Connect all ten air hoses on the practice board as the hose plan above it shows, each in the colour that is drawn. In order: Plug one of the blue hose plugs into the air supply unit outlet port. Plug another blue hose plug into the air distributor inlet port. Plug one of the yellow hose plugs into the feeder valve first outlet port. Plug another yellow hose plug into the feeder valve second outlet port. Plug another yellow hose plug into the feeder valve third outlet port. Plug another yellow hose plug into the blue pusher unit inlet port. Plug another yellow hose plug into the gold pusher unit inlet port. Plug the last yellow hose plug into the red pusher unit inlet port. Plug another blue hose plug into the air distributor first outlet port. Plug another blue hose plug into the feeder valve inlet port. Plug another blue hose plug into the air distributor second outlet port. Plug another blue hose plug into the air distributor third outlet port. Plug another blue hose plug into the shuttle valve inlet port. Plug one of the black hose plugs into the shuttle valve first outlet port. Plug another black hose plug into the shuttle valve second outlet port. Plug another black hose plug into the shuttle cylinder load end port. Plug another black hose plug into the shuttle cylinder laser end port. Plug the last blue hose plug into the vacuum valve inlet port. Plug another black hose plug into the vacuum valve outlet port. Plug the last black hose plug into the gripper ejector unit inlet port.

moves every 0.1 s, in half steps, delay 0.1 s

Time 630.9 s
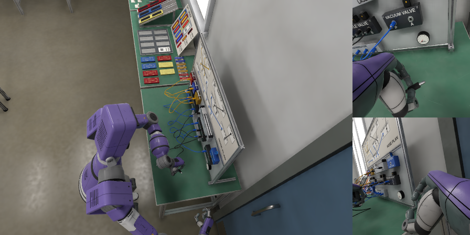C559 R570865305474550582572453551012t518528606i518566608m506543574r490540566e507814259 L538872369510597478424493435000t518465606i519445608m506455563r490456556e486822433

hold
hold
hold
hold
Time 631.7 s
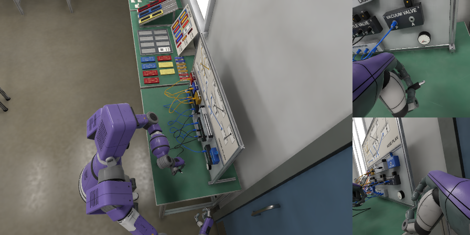C559 R570865305474550582572453551012t518528606i518566608m506543574r490540566e507814259 L539871369510597478426492433000t518465606i519445608m506455563r490456556e486822433

L531484507494472503500
L536482508496470504500
L536480506496470504500
L533480506496470502500
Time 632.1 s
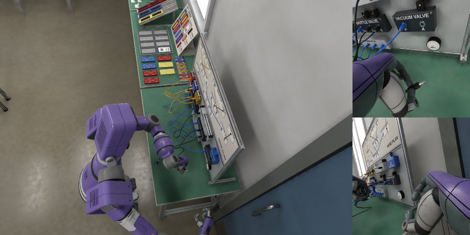C559 R570865305474550582572453551012t518528606i518566608m506543574r490540566e507814259 L547867371512596477444487418000t518465606i519445608m506455563r490456556e490822427

L531480507496470502500e520490475
L531482507497470503500
L533482508497470503500
L530486509499470501500
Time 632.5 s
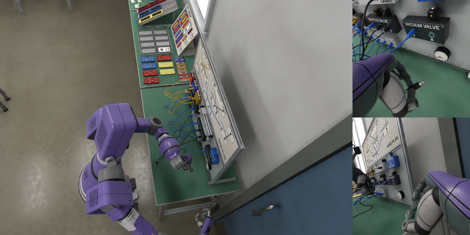C559 R570865305474550582572453551012t518528606i518566608m506543574r490540566e508814259 L554863373515596477465484408000t518465606i519445608m506455563r490456556e494820421

L529488510501470501500e523482475
L527490512503470500500e527472479
L528490514504470498500
L528490514504470498500
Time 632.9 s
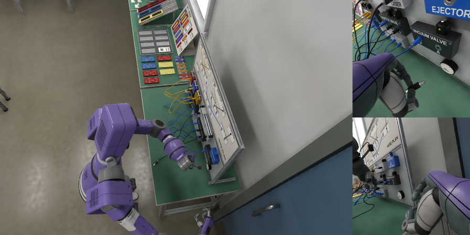C559 R570865305474550582572453551012t518528606i518566608m506543574r490540566e507814259 L560861375519596482484485403000t518465606i519445608m506455563r490456556e498817417

L528490514503468500500
L528490514504470501500
L530492514506474500500
L536494514508480500500
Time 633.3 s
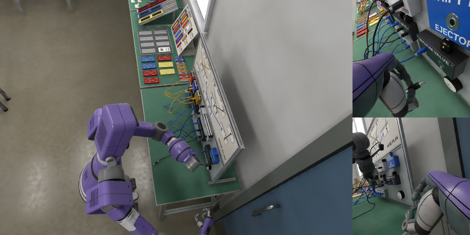C559 R570865305474550582572453552012t518528606i518566608m506543574r490540566e507814259 L567859379523597490509488401000t518465606i519444608m506455563r490456556e503813408

L537496513510486501500
L529498510509494502500t502492496i501508495
L517498508t502490495i501509494
L510498504503500500500t502491495
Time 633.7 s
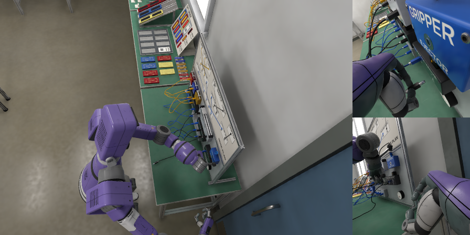C559 R570865305474550582572453551012t518528606i518566608m506543574r490540566e507814259 L573858382521598497515494401000t518465606i519445608m506455563r490456556e506809402

Lt501493497i501507496
L500500500
hold
hold
L503498500500502500500
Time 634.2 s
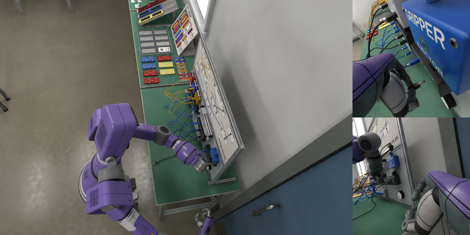C559 R570865305474550582572453551012t518528606i518566608m506543574r490540566e508814259 L574858382522598498515494401000t519465606i519445608m506455563r490456556e506809401

L506496500
L507496501499504501500
L507496501500504503500
L507496501500504503500
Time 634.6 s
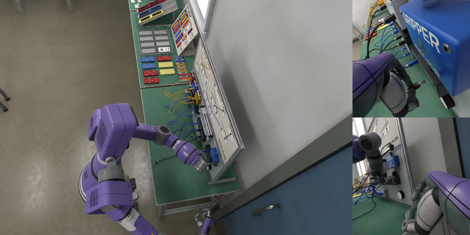C559 R570865305474550582572453551012t518528606i518566608m506543574r490540566e508814259 L575858382521598497513494401000t519465606i519445608m506455563r490456556e506808401

L506498500
L503498500
hold
hold
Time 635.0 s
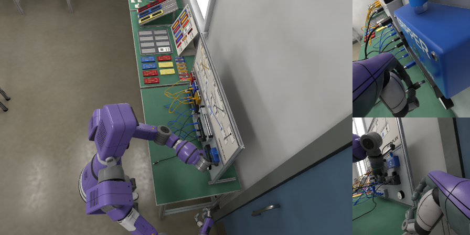C559 R570865305474550582572453551012t518528606i518566608m506543574r490540566e508814259 L576857382520598497512494401000t519465606i519445608m506455563r490456556e507807400

hold
hold
L501502499e503492503
hold
L503502500
